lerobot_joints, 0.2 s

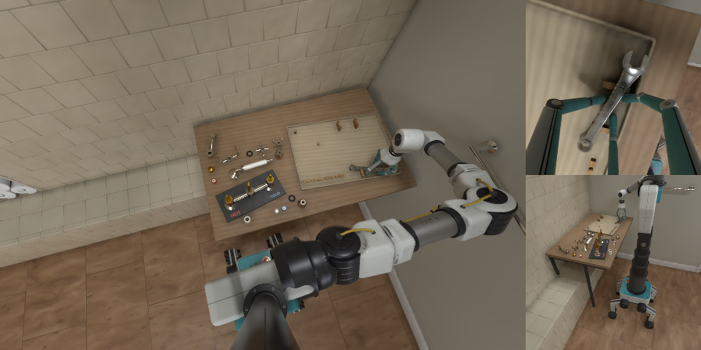R joints 55 97 -87 81 -80 58 2, 316 -662 784, 0 0 -100, -93 36 0, 35, tips 0 -24 200, 21 12 200, -21 12 200. Torso joints 366. Base. Camera 53 -30 1865, 34 -10 -93, -30 -95 -1
{"j1.pos": 55.2, "j2.pos": 97.1, "j3.pos": -87.3, "j4.pos": 80.8, "j5.pos": -79.6, "j6.pos": 57.6, "j7.pos": 2.1, "grip.pos": 20, "thumb_x.pos": 0.0, "thumb_y.pos": -23.5, "thumb_z.pos": 199.5, "index_x.pos": 20.9, "index_y.pos": 11.6, "index_z.pos": 199.6, "middle_x.pos": -20.8, "middle_y.pos": 11.6, "middle_z.pos": 199.6, "t1.pos": 365.6, "forward.pos": 0.0, "left.pos": 0.0, "turn_left.pos": 0.0}

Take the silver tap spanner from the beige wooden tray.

{"j1.pos": 55.2, "j2.pos": 97.2, "j3.pos": -87.3, "j4.pos": 80.9, "j5.pos": -79.6, "j6.pos": 57.6, "j7.pos": 2.1, "grip.pos": 19, "thumb_x.pos": 0.0, "thumb_y.pos": -22.7, "thumb_z.pos": 199.7, "index_x.pos": 20.2, "index_y.pos": 11.3, "index_z.pos": 199.1, "middle_x.pos": -20.4, "middle_y.pos": 12.0, "middle_z.pos": 199.1, "t1.pos": 365.6, "forward.pos": 0.1, "left.pos": -0.2, "turn_left.pos": 0.0}
